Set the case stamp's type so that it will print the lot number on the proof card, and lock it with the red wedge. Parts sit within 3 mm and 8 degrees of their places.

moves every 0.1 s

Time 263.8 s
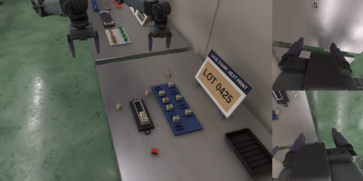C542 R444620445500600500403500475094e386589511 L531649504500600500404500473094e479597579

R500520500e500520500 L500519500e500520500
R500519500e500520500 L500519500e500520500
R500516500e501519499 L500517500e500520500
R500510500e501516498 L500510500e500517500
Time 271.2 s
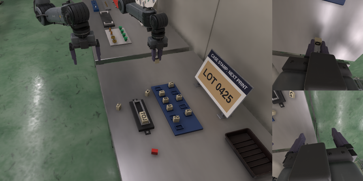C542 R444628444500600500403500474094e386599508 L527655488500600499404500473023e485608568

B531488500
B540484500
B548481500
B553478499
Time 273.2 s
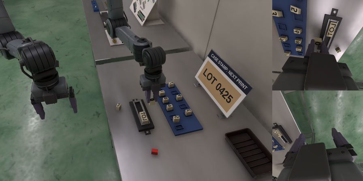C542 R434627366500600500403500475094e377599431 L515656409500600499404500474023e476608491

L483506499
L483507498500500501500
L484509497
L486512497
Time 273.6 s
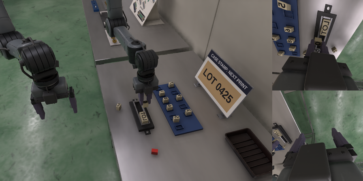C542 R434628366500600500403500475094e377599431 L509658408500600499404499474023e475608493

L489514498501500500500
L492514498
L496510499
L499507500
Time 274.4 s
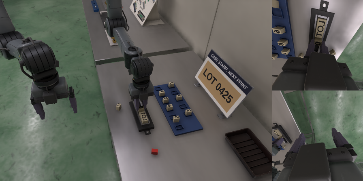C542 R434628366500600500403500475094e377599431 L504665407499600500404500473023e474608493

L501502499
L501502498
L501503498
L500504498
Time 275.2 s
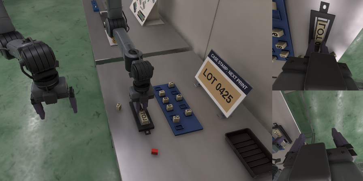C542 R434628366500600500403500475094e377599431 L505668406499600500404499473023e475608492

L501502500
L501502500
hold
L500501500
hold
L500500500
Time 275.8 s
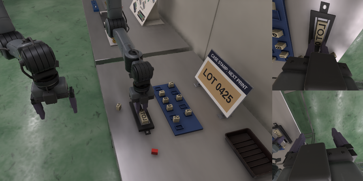C542 R434628366500600500403500475094e377599431 L505669406499600500404499473023e474608492

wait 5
L500500500500500500515
L500500500500500500511
hold
hold
hold
hold
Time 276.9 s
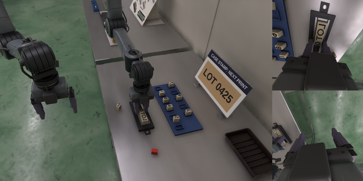C542 R434628366500600500403500475094e377599431 L505669406499600500404499473034e474608492

hold
L500498500
L500495499
L501493499
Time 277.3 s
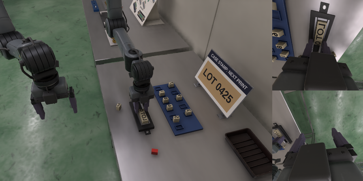C542 R434628366500600500403500475094e377599431 L505668406499600500404499473034e475608492

L501492500
L501490501
L501490500
L500492500
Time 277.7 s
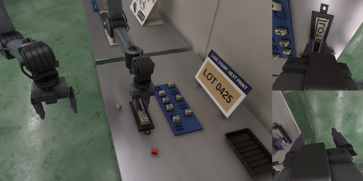C542 R434628366500600500403500475094e377599431 L505663406499600500404500473034e475608492

L500497500
L500500500
hold
hold
L500499500500501500500
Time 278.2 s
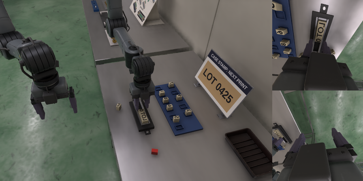C542 R434628366500600500403500475094e377599431 L505663406499600500404499473034e475608492

L500499501500503500500
L500498502500506500500
L499498504500510500500
L500498505500514500500
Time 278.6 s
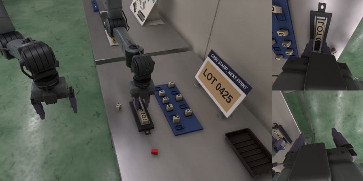C542 R434628366500600500403500475094e377599431 L505662407500600500401500483034e474608492

L501498505500517500505
L502498506500518500500
L503497508500518500500
L503497510500518500500
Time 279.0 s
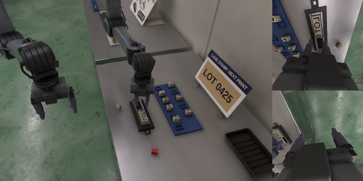C542 R434628366500600500403500475094e377599431 L506661410500600500400500510034e473608494

L503497510500519500505
L503497510500519500497
L504497511500518500500
L504498512500518500500
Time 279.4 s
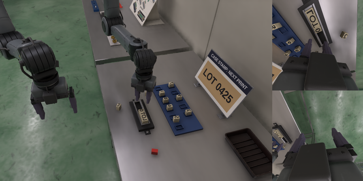C542 R434628366500600500403500475094e377599431 L507660414500600500407500538037e469608497

L504499512500519500500
L504499511500519500500
L504499511501518500500
L504499511501518500500
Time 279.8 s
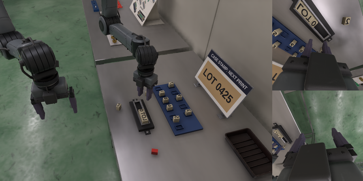C542 R434628366500600500403500475094e377599431 L509659420500600501422499563036e466608499

L503499512500518500505
L503500512500519500500
L504501512500519500500
L504500511500518500500
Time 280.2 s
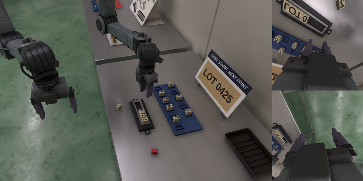C542 R434628366500600500403500475094e377599431 L510659425500600501444499583036e462607500

L504499511500518500503
L503499511500518500500
L503501512500518500500
L504502512500519500500
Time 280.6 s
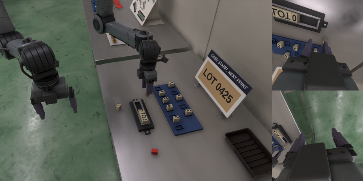C542 R434628366500600500403500475094e377599431 L512659430500600500469500595039e459606500

L504502511500519500500
L504503511500518500500e496499505
L503504511500518500500
L502506510500519500500e498499507
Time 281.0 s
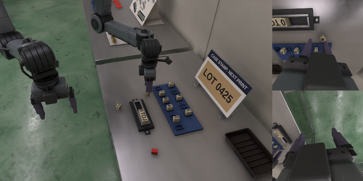C542 R434628366500600500403500475094e377599431 L513660435500600500494500600039e456606501

L502506509500519500504e500499508
L503507508500518500500
L503507506500518500500
L502507504500519500500
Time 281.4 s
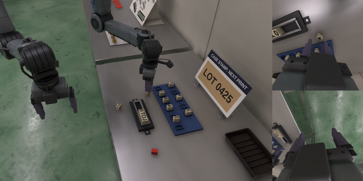C542 R434628366500600500403500475094e377599431 L514663439500600500523500597039e456606503

L501506502500518500505
L500506501500516500500
L500505500500514500500
L500503501500510500500
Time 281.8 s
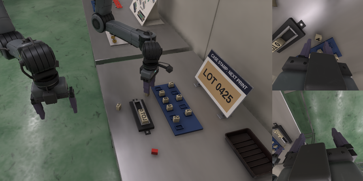C542 R434628366500600500403500475094e377599431 L515666439500600500548500588044e457606503

L500502500500506500500
L500502500500503500503
hold
L500500500500500500495
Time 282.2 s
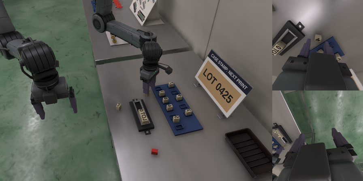C542 R434628366500600500403500475094e377599431 L515667439500600501555500584047e458606503

hold
hold
L500500500500500500505
hold
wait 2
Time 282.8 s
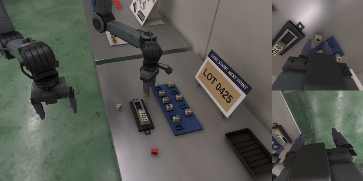C542 R434628366500600500403500475094e377599431 L515667439500600500555500584042e458606503

L500505501500500500496
L501509501
L501511501500500500497
L500511500500500500495
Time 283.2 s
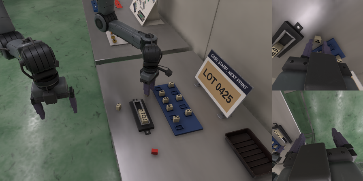C542 R434628366500600500403500475094e377599431 L515671440500600501555499584034e461606506

L499509501
L499506501
hold
L500501500
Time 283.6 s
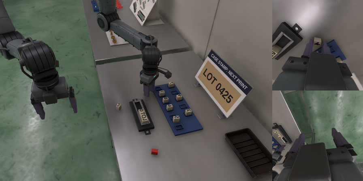C542 R434628366500600500403500475094e377599431 L515673440500600501555499584033e463606508

L500500500500500500494
L500500500
L500500500500500500494
hold
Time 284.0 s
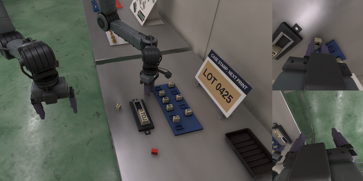C542 R434628366500600500403500475094e377599431 L515673440500600501555499584024e463606508

L500500500500500500494
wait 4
L500499499
L500497499500498500500
L500496500500496500500
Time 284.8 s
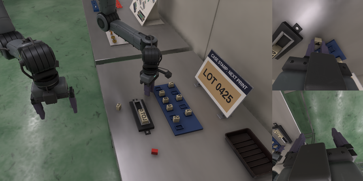C542 R434628366500600500403500475094e377599431 L515673440500600501554499584023e463606507

L500496500500494500500
L500496500500490500500
L500494500500486500500
L500493500500483500500
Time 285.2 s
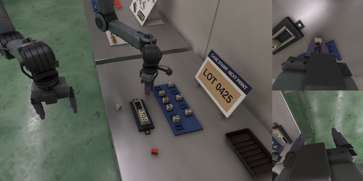C542 R434628366500600500403500475094e377599431 L515670440500600501541499591023e460606507

L499492499500482500500
L499490498500481500500
L499489497500481500500
L499490496500482500500
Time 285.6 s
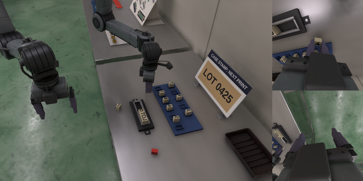C542 R434628366500600500403500475094e377599431 L514666439500600500513500599023e457606505

L499490495500482500500
L498490494500481500500
L497491493500481500500e503500502
L497493493500482500500
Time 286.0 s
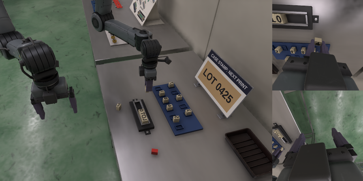C542 R434627366500600500403500475094e377599431 L513662436499600500484500599023e457606505

L497494492500482500500
L496494491500481500500
L496495490500481500500
L496496491500482500500
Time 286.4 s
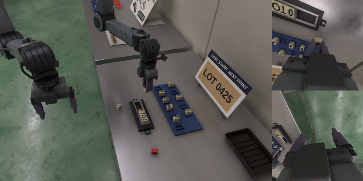C542 R434628366500600500403500475094e377599431 L512659432499600500456500590023e460606506

L495496491500482500500
L495496490500481500500
L496497489500481500500
L496498489500481500500
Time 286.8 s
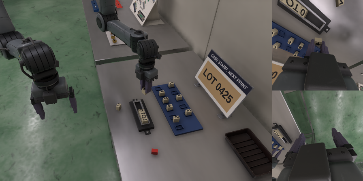C542 R434628366500600500403500475094e377599431 L510658428500600500432500573023e463607505

L496499489499481501500
L496500490499482501500
L494500491500482500500
L495500491500481500500
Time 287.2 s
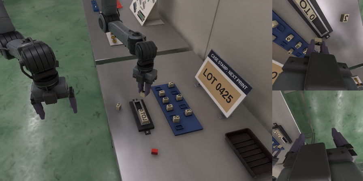C542 R434628366500600500403500475094e377599431 L508658423499600499414500551023e466607504

L495500490500481500500
L495500488500482500500
L496501488500482500500
L496502489500481500500
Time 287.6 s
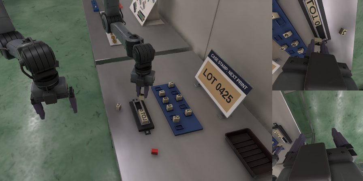C542 R434628366500600500403500475094e377599431 L506658419499600499404500528023e470608502

L496502490500481500500
L497503490500482500500
L497504490500482500500
L497504491500482500500
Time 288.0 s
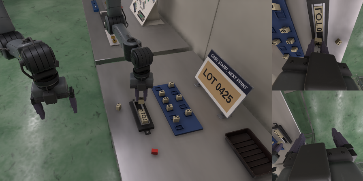C542 R434628366500600500403500475094e377599431 L504659414500600499400500495023e473608500

L497505493499484500500
L498506494499487500500
L498506495500491500500
L498505496500495500500
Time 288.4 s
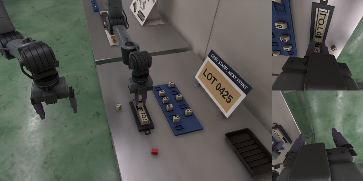C542 R434628366500600500403500475094e377599431 L503662411500600499403500475023e475608498

L499505498500498500500
L499505498
L500504499
L500503500
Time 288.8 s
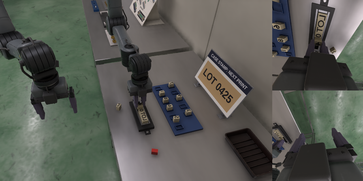C542 R434628366500600500403500475094e377599431 L503664410500600499404500473023e474608497

hold
L500501500
hold
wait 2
L500501500
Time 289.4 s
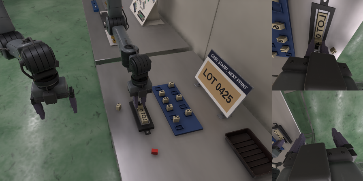C542 R434628366500600500403500475094e377599431 L503664410500600499404500473023e474608497

L501502500
L501504500
L501505500
L500505500
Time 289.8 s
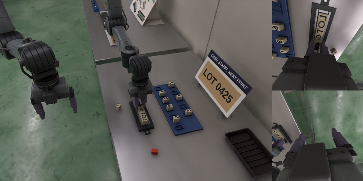C542 R434628366500600500403500475094e377599431 L503666410500600499404500473023e474608497

L500506500
L500505500
L500504499
L500503499
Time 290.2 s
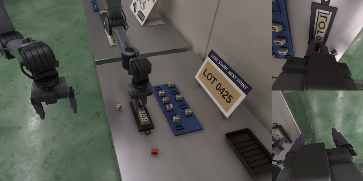C542 R434628366500600500403500475094e377599431 L504668410500600499404500473023e473608496

L501502500
hold
L500501500
hold
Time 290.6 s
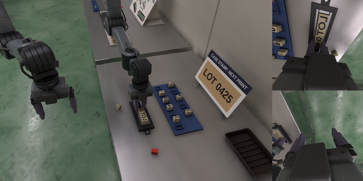C542 R434628366500600500403500475094e377599431 L504669410500600499404500473023e473608496

L500501500
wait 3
L501501501
hold
L500500500
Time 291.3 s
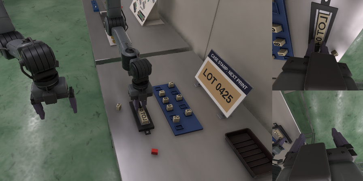C542 R434628366500600500403500475094e377599431 L504669410500600498404499473023e473608496

hold
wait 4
L500500500500500500515
L500500501500499500511
hold
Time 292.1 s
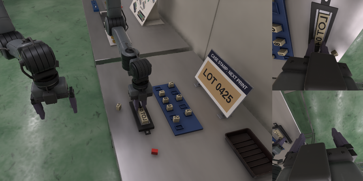C542 R434628366500600500403500475094e377599431 L504669410500600499404500473023e473608496

L501500500500500500500
hold
hold
hold
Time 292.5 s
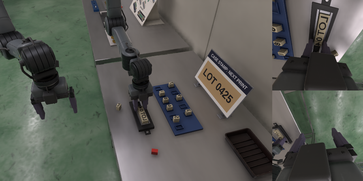C542 R434628366500600500403500475094e377599431 L504669410500600499404499473034e473608496

L500498500
L500495500
L499493500
L499491500
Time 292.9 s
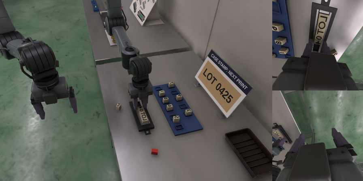C542 R434628366500600500403500475094e377599431 L504667410500600499404500473034e474608496

L500490500
L500490500
L500494500
hold
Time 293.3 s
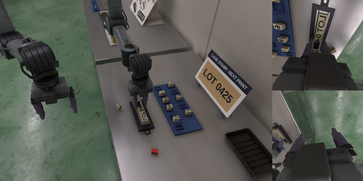C542 R434628366500600500403500475094e377599431 L503663410500600499404500473034e474608497

hold
L500499500500502500500
L499498500500505500500
L498499500500509500500
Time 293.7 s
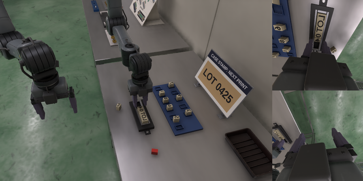C542 R434628366500600500403500475094e377599431 L503663410500600499403500476034e474608497

L497499500500512500504
L496497501500515500500
L495496502500518500500
L494496502500519500500
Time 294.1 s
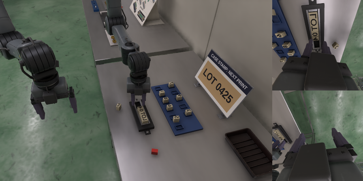C542 R434628366500600500403500475094e377599431 L502662411500600499400500499034e473608498

L493496502500519500505
L492496501500519500500
L491496501501519500500
L491497502501519500500
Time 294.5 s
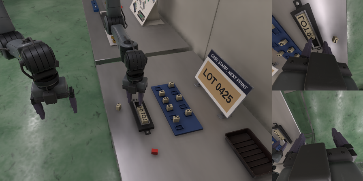C542 R434628366500600500403500475094e377599431 L497660411500600500405500532039e472608499

L491498503500519500500
L491498503500519500500
L491499502500519500503
L491499502500519500500
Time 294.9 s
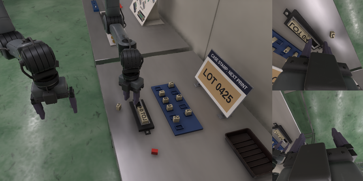C542 R434628366500600500403500475094e377599431 L493659412500600500419500558039e470608500

L490500503500519500500
L490500502500518501500
L490500502500518501497
L490501502500519500500
